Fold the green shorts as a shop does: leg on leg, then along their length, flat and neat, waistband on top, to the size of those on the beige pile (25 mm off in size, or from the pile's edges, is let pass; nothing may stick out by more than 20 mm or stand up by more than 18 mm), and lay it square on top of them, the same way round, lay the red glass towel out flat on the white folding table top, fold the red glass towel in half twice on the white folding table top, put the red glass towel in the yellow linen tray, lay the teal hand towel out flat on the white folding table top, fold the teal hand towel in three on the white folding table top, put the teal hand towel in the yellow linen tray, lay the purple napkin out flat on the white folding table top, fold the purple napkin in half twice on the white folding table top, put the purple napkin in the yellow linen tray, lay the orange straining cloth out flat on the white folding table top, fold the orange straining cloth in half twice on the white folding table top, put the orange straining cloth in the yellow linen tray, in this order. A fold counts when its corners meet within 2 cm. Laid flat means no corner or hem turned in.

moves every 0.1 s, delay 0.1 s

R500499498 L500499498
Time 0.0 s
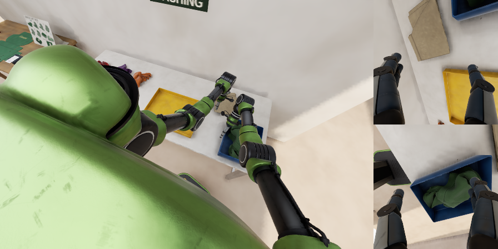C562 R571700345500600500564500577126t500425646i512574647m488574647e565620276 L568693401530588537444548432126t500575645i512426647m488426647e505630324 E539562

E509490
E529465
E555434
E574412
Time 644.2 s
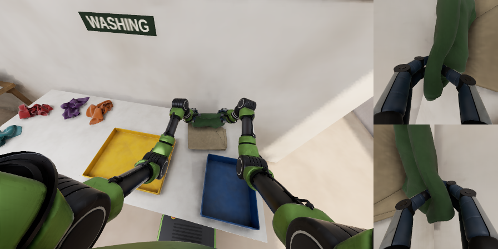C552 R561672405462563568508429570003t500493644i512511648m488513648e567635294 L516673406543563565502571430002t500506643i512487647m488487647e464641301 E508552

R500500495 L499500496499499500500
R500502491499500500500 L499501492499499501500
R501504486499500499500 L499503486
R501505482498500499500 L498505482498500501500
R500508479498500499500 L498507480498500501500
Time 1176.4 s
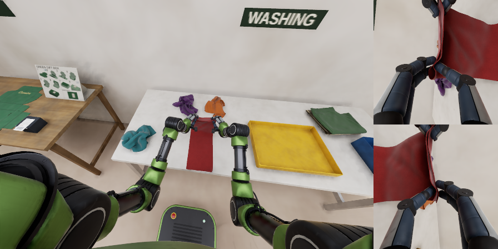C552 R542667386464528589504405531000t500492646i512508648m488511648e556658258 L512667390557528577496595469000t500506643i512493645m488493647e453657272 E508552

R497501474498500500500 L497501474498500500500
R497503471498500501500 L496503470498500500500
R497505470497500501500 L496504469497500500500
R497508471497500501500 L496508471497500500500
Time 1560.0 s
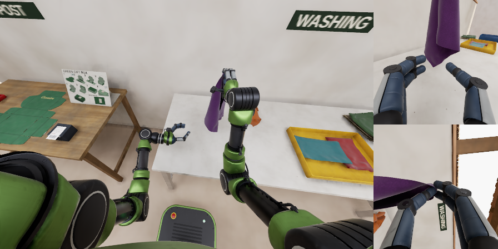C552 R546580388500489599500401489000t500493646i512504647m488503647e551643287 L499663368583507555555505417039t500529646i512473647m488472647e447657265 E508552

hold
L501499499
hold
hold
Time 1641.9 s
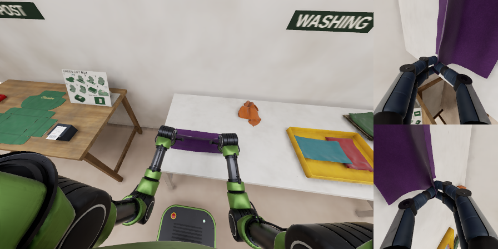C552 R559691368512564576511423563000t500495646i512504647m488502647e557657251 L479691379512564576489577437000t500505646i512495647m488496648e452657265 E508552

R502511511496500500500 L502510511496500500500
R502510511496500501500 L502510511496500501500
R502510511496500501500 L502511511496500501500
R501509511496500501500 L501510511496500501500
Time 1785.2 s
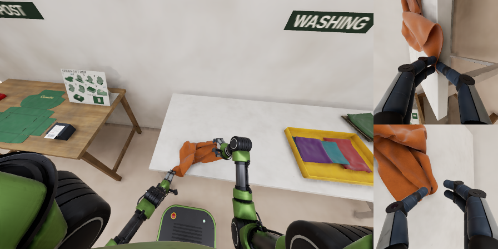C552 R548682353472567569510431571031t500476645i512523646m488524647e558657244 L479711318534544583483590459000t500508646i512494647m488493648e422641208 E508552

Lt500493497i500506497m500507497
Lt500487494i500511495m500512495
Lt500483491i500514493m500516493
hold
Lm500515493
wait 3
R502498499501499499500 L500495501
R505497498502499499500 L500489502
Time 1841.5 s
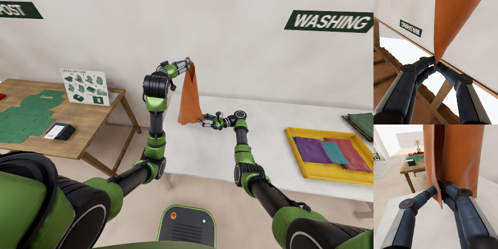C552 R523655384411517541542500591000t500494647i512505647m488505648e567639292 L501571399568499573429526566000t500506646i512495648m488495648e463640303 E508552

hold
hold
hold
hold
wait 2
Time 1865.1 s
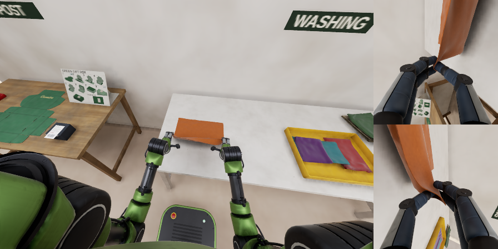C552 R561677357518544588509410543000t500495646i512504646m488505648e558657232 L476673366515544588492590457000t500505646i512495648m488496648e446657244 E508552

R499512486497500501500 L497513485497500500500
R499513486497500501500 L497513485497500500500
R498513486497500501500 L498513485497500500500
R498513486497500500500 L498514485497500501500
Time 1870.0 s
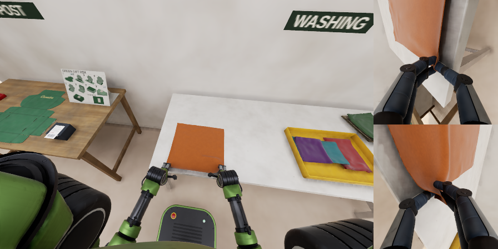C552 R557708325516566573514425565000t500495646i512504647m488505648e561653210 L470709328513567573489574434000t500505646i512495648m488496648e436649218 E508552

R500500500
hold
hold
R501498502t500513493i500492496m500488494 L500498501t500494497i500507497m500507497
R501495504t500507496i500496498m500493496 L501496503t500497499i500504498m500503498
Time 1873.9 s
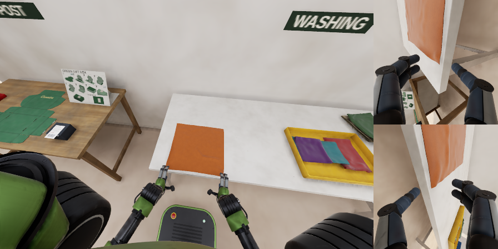C552 R554704305517553583511415552066t500458646i512541647m488541647e576641189 L469705317515553584490585448066t500542646i512459647m488459647e423640205 E508552

hold
L500500500
hold
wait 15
R500503501 L501503501
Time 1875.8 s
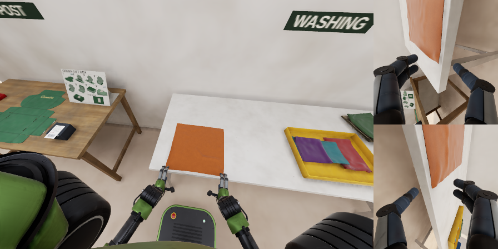C552 R554704305517552584511414550069t500456646i512543647m488543647e577641189 L468705316515551585491586450069t500544646i512457647m488457647e422639205 E508552

R500507502t500499500i500501500 L501506503t500501500
R500512503500499499500 L502510505
R500515504m500501500 L502513506i500499500m500499500
R500517505500498499500t500499500i500501500 L502515506499500500500
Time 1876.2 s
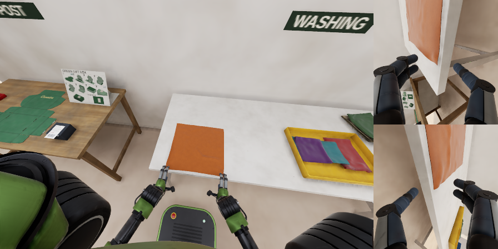C552 R554707305517551584510414550070t500456646i512543647m488543647e577641189 L469707317515551585491586450070t500544646i512457647m488457647e422640206 E508552

R500517507501498500500t500499500i500501500m500502500 L502516507t500501500i500498500m500498500
R501516508 L502516508
R501516508501499500500t500498500i500502500 L502516509500501500500t500502500
R502516509501500500500 L502516509501501500500t500501500
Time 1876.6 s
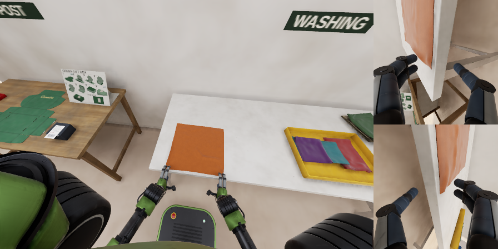C552 R554713308515551585509414550072t500455646i512544647m488544647e574643191 L470713320515551584491586449072t500545646i512456647m488456647e425642208 E508552

R501515509t500499500i500501500 L501516509
R501513507501500500500 L501514506501500500500
R500511504 L501510504
hold
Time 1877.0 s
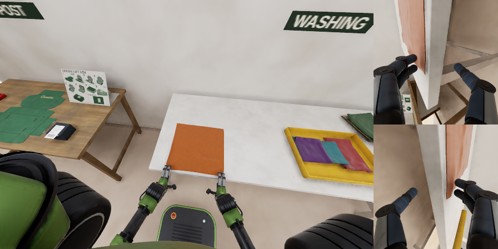C552 R555718310515549586509413549074t500454646i512545647m488544647e571645194 L470718323515550585491586451073t500546646i512456647m488456647e428644211 E508552

R500503500 L500503500
hold
hold
hold
hold
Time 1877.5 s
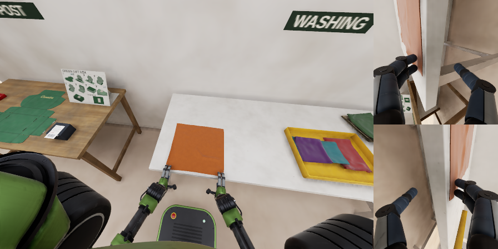C552 R555719311515549586509413549074t500454646i512545647m488544647e571645195 L470719323515550585491586451073t500546646i512456647m488456647e428645212 E508552

R500501500 L500501500
L500502500
R500502500 L500502500
R500502500 L500502500
R500503500 L500502500
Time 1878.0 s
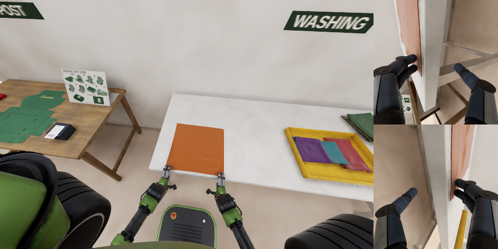C552 R555720311515549586509413549074t500454646i512545647m488544647e571645195 L470720323515550585491586451073t500546646i512456647m488456647e428645212 E508552

L500503500
R500502500
hold
hold
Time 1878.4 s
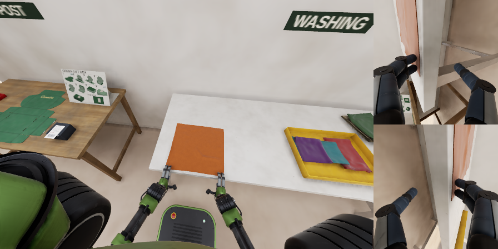C552 R555721311515549586509413548074t500454646i512546647m488545647e571646195 L470720323515550585491587451074t500546646i512455647m488455647e428645212 E508552

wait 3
L500501501
Ri500498500
hold
Rm500498500 L500501500
Lm500502500
Li500502500
hold
R500501499 L500501499
R500501498i500497500 L499501497
R500502495499500500500 L499501494i500503500m500503500
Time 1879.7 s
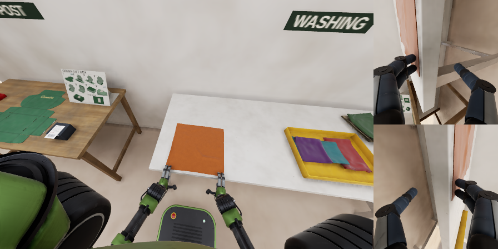C552 R555721311515549586509413548075t500454646i512546647m488546646e571646195 L470721323515550585491587451075t500546646i512454647m488454647e428645212 E508552

R500502493m500497500 L499500492
R500502491 L499500491
R500502491 L499500491
R500502491i500495500m500496500 L499500491i500504500m500504500
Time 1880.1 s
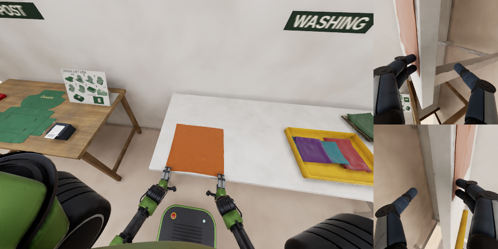C552 R554721308515550586509413549076t500454646i512547647m488547646e572645194 L470721320515550585491587451075t500546646i512454647m488454647e427644211 E508552

R500501491499500500500i500498500m500498500 L499500491i500502500m500502500
R499501491t500504500i500496500m500496500 L498500491500499500500t500496500i500504500m500504500
R499501491t500501500i500497500m500497500 L498500491t500500499i500501500m500501500
R499501493t500505500i500495500m500495500 L499500492t500495500i500505500m500505500
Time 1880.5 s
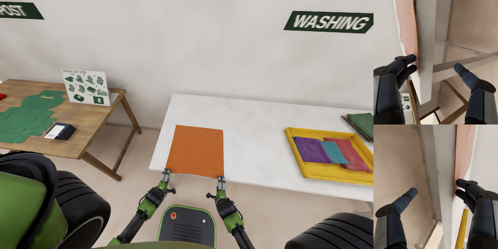C552 R554721305515550585509413549075t500455646i512547646m488547646e574644192 L469721317515550585491587451073t500544646i512454647m488454647e424643210 E508552

R499501494t500499500i500497500m500497500 L499500494t500501500i500502500m500502500
Ri500496500m500496500 L500500496t500501500
R500501498i500495500
Rm500495500 Lm500502500
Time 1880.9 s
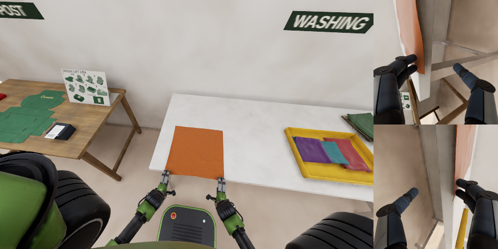C552 R554721304515550585509413549074t500456646i512547646m488547646e577643192 L469721315515550585491587451072t500544645i512455647m488455647e421641210 E508552

Ri500494500m500494500
hold
Ri500493500m500494500
Rt500502500m500493500 Lt500498500i500503500m500504500
R500500500501500500500t500503500i500497500m500497500 L500500502501500500500t500496500m500503500
R500500500503500499500t500507499i500494500m500494500 L500500503503500500500i500503500m500503500
R501499501505500499500t500505500i500500501 L500499505506500499500t500495500i500505500m500505500
R501498502507500498500t500508500i500501500m500491500 L501498506508500499500t500491500i500509500m500509500
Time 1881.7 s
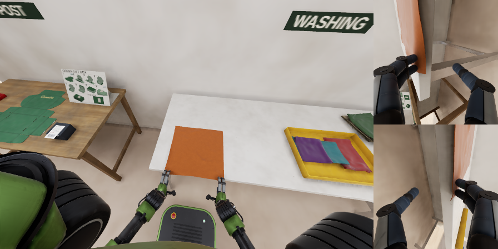C552 R554721304515549586509413548070t500458645i512546646m488545646e578642192 L469720315515549586491587452068t500542645i512457647m488456646e421641210 E508552

R501496503509500498500t500505500m500488500 L501497506509500498500t500495500i500512500m500512500
R500495503509499499500t500508500i500501500m500488500 L501496505508500498500t500492500i500512500m500512500
R500494503507500499500t500505500m500488500 L501495504506500499500i500512500m500512500
R500493503t500508500m500488500 L500494504t500491500i500512500m500512500
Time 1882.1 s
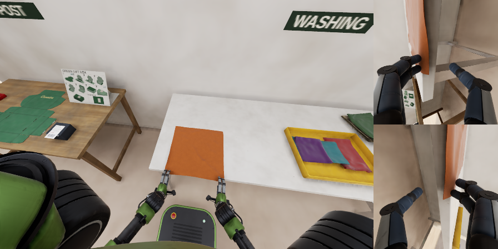C552 R554719304516540590507408539058t500465645i512546647m488535646e581642192 L469719317516540590493592461053t500535645i512465647m488465647e419641210 E508552

R500493503502500500500t500508500m500492500 L500494503502500500500t500495500i500504500m500505500
R500492504t500504500i500495500m500499500 L500494503t500495499i500503499m500503499
R500492504500500500500t500502500i500497500m500497500 L501493503500500500500t500497500i500504500m500504500
R500492503499500500500t500508500i500489500m500491500 L501492503499500500500t500491500i500510500m500510500
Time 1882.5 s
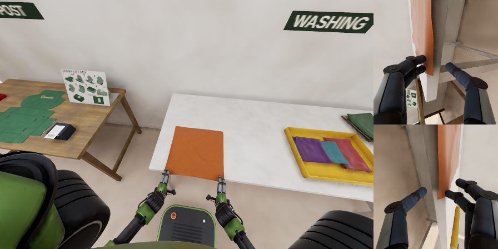C552 R554717305516536592506407536045t500474645i512546647m488525647e581641192 L469717318516536592493593464038t500528645i512473647m488473647e419641210 E508552

R501493503498500500500t500512500i500488500m500488500 L501492502498500500500t500489500i500512500m500512500
R501492503497500501500t500505500i500495500m500495500 L500492501497500500500t500496500i500506500m500506500
R501492503496500501500t500505500i500495500m500495500 L500492501496500501500t500495500i500506500m500506500
R500492502495500501500t500505500i500495500m500495500 L500493501495500501500t500496500i500505500m500505500
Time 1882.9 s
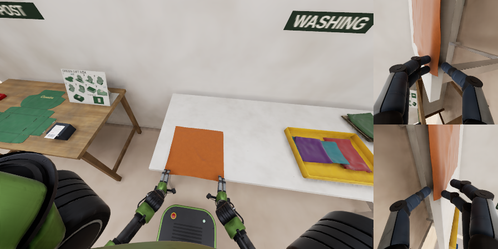C552 R554714306516538591507408538026t500483645i512535647m488517647e580641191 L470714319516538591493592462019t500519645i512483647m488483647e420641209 E508552

R500493501t500505500 L500494502496500501500i500506500m500505500
R500494501496500500500t500505500i500494500m500495500 L500495502496500501500t500495500i500506500m500506500
Rt500505500i500494500m500495500 Lt500496501i500506500m500506500
Rt500505500i500494500m500495500 Lt500496501i500506500m500506500
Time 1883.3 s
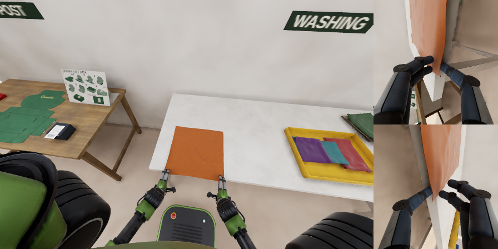C552 R555712307516543589507410542018t500487645i512531647m488512647e577641190 L470712319515543589492590458010t500515645i512488647m488487647e421641208 E508552

Rt500505500i500494500m500495500 Lt500495500i500506500m500506500
Rt500505500i500494500m500494500 Lt500494500i500506500m500506500
Rt500505500i500494500m500494500 Lt500494500i500506500m500506500
Rt500505500i500494500m500494500 Lt500493499i500506499m500507499
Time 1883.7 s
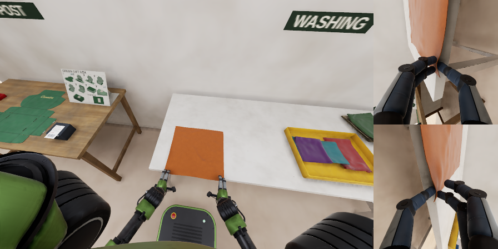C552 R555711307516544588507410543006t500493646i512524647m488507647e577642190 L470712319515544588492590457000t500510646i512494647m488493647e422641208 E508552

Rt500506500i500494500m500493499 Lt500494498i500505498m500505498
Ri500494500 Lt500488495i500510496m500510496
Rt500502499i500494500m500496498 Lt500483492i500514494m500514494
Ri500494500 Lt500482491i500514493m500515493
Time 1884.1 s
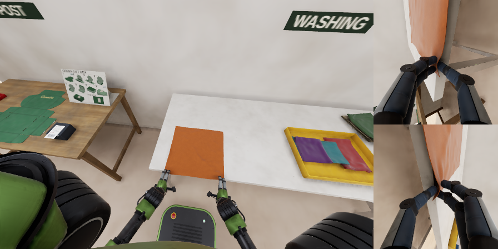C552 R555711307516544588507410543000t500494647i512517647m488506649e577642190 L470712319515544588492590457000t500510647i512495648m488494648e422641208 E508552

Ri500494500
Ri500494500
Ri500494499
Ri500493499
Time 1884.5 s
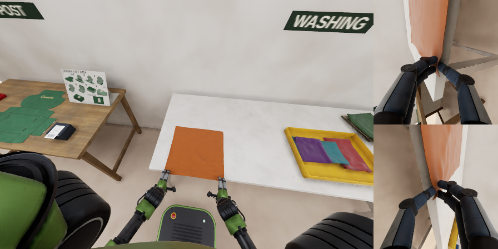C552 R555711307516544588507410543000t500494647i512511647m488506648e577642190 L470712319515544588492590457000t500509647i512496648m488494648e422641208 E508552

Ri500494499
Ri500494499
Ri500494499
Ri500493499
Rt500506497i500497498m500494497
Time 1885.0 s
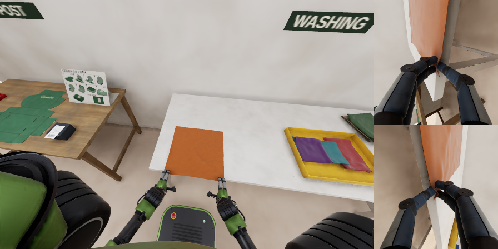C552 R555711307516544588507410543000t500493647i512506648m488506648e577642190 L470712319515544588492590457000t500509647i512496648m488494648e422641208 E508552

Rt500511495i500493497m500490496
Rt500516492i500490494m500487494
R500497501t500517491i500488494m500485493 L500498500
R500494501t500517492 L500495501499500499500
R501490502499500501500i500489495 L500490502
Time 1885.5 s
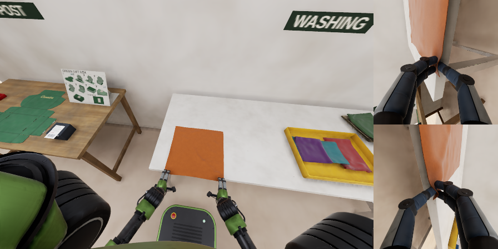C552 R555711307516544588507410543000t500494646i512506647m488506648e577642190 L470712319515544588492590457000t500509647i512496648m488494648e422641208 E508552

R501487502498500501500 L500485504498500500500
R501484503498500501500 L500483504
R501483505498500501500 L501482506498500500500
R502483507 L501484507498500500500
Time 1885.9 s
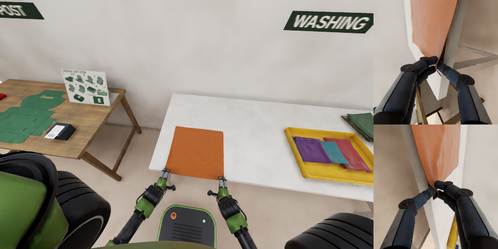C552 R555707308515546588508411545000t500494646i512506647m488506648e575641189 L470707320515546588492589455000t500509647i512496648m488494648e423641207 E508552

R502484509499500500500 L501484509
R502485510 L502485510
R502486512 L502486511499500500500
R502487513 L502487513
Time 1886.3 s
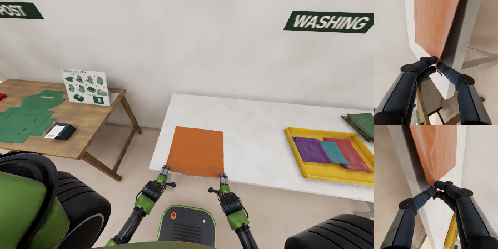C552 R555702310515547587509412546000t500494646i512506647m488506648e572642189 L470702323515548587492588453000t500509647i512496648m488494648e426642207 E508552

R502488513499500500500 L502488513
R502488513 L502488513
R502488514 L502488514
R502488513 L502488514499500500500
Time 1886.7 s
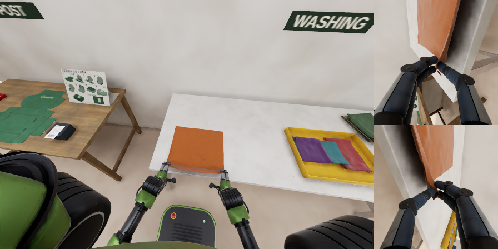C552 R556697315515548587509412547000t500494646i512506647m488506648e569644191 L471697327515548586492588453000t500509647i512496648m488494648e429644209 E508552

R502488513 L502488514
R502488513499500500500 L502487513
R502488513 L502487513
R502488513 L502488513
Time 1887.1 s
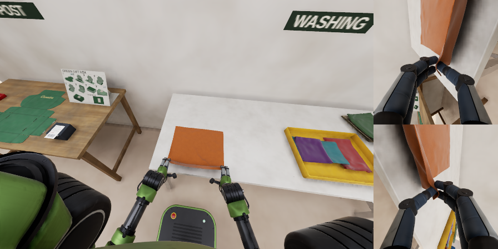C552 R557693319515548586508412547000t500494646i512506647m488506648e566646195 L472693332515549586492587452000t500509647i512496648m488494648e432646213 E508552

R502489514 L502488514
R502489514 L502489513499500500500
R502488514 L503488513
R502488514 L503489513
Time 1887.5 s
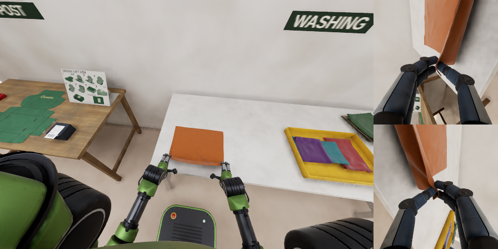C552 R557689324515549586509413548000t500494646i512506647m488506648e564649199 L472689337515549586492587452000t500509647i512496648m488494648e435648217 E508552

R502489514499500500500 L502489514
R502490514 L502489514
R502489514 L502489514
R502490514 L502490514
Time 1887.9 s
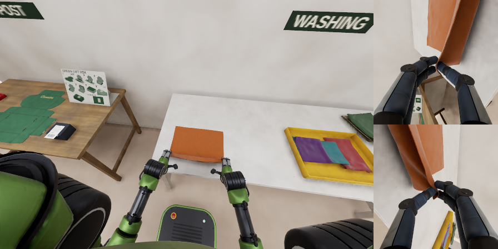C552 R558685329515549586509413549000t500494646i512506647m488506648e562651204 L473685342515550585492587451000t500509647i512496648m488494648e437651221 E508552

R502490515 L502490515
R503490515 L502490515499500501500
R503490515 L502490515
R502490515 L502490515
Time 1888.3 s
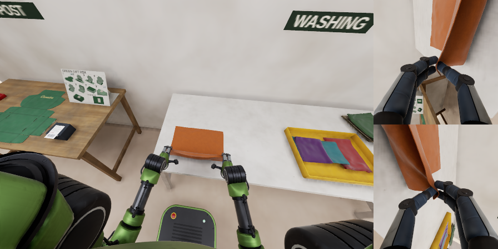C552 R559682334515550586509413549000t500494646i512506647m488506648e560653210 L474682347515550585492587451000t500509647i512496648m488494648e440653227 E508552

R502490515 L502490515
R502490515 L502491515
R502492515 L502492515
R502494516 L502494516
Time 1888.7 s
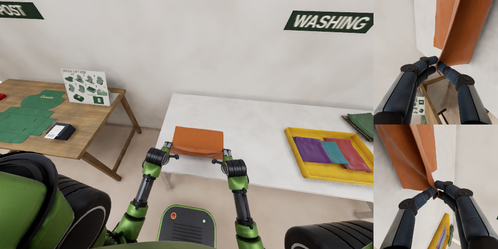C552 R560678340515550586509413549000t500494646i512506647m488506648e559655216 L475679352515551585491586450000t500509647i512496648m488494648e442655233 E508552

R502496516499500500500 L502497517
R503498517 L502499517
R503499517499500501500 L502500517499500500500
R503500517499500501500 L503500517498500500500
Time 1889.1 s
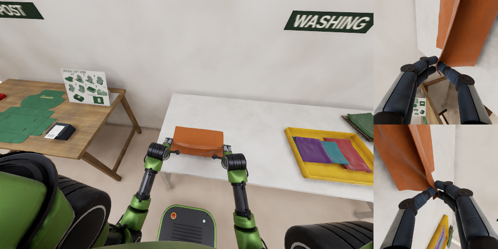C552 R561677345515550585509414550000t500494646i512506647m488506648e559656223 L475677358515551585491586450000t500509647i512496648m488494648e444656239 E508552

R503501517498500501500 L503500516
R502501516498500500500 L503501516498500500500
R502501517498500500500 L503501516498500500500
R503501517498500500500 L503501517
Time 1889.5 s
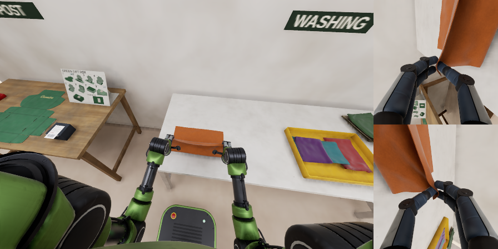C552 R562678352514552584509415551000t500494646i512506647m488506648e558657231 L476678364515552584491585448000t500509647i512496648m488494648e447657246 E508552

R503502517 L502501517498500500500
R503503516498500500500 L502502516498500501500
R503504515497500501500 L502504516497500501500
R502505515497500501500 L502505515497500501500
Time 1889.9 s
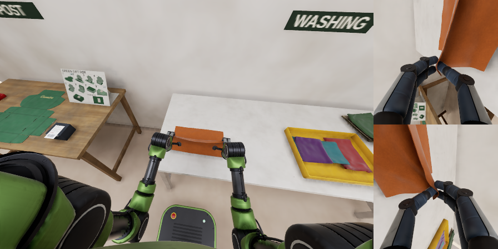C552 R563678358514554583509416553000t500494646i512506647m488506648e558657238 L477679370515555582491584446000t500509647i512496648m488494648e449657253 E508552

R502507515497500501500 L502507515497500500500
R502509514497500500500 L502509513497500500500
R502510513496500500500 L502511512497500500500
R502511511 L502512511496500501500
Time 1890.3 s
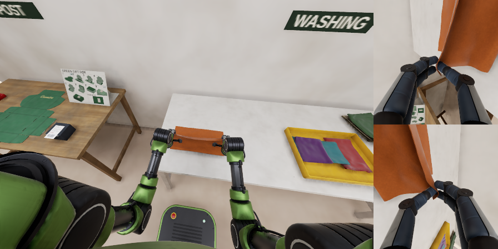C552 R563681363514557581510418556000t500494646i512506647m488506648e558657244 L478681376515558580490582443000t500509647i512496648m488494648e450657260 E508552

R502511511497500501500 L502512512
R502512510497500501500 L502512511497500501500
R501512511497500501500 L502512511497500501500
R501512510497500500500 L502512511497500500500
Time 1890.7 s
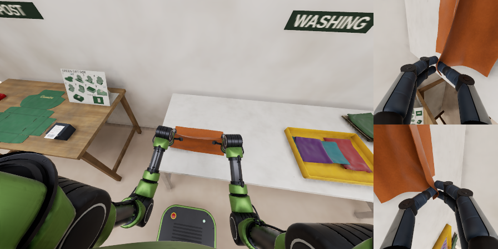C552 R564685368513561578511420560000t500494646i512506647m488506648e558656250 L479686380514561578489579440000t500509647i512496648m488495648e452656265 E508552

R501512510497500500500 L502513511497500500500
R502512510497500501500 L502512511497500500500
R502513511497500501500 L502512511497500501500
R502512512497500501500 L502511512497500501500
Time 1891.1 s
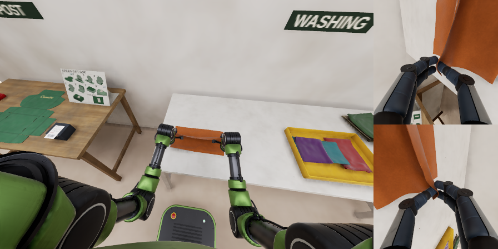C552 R565690371513564576511423563000t500494646i512506647m488506648e558655254 L480691384514564576489577437000t500509647i512496648m488495648e453655270 E508552

R502512512496500500500 L502511512496500501500
R502511513496500500500 L502511512496500501500
R502511512495500501500 L502511512495500501500
R501511512495500501500 L502511512495500501500
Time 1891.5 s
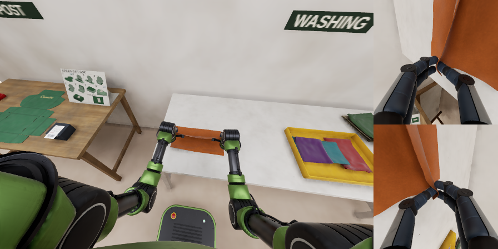C552 R565695376512567573512426566000t500494646i512506647m488506648e558654260 L480695389513567573488574434000t500509647i512496648m488495648e454654276 E508552

R501511512495500501500 L502511512495500500500
R502511512496500501500 L502511512496500500500
R502510512496500501500 L502510512496500501500
R502509510496500501500 L502509510496500501500
